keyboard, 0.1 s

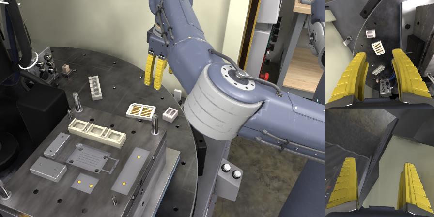R 158 407 1265, 0 100 0, -4 0 -100, 110. L -6 554 722, -11 99 6, -47 0 -88, 67. Camera 750, 0 69 73, 100 0 0

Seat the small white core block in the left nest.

L> d7 f20 w9 k1 e1 l2 x1
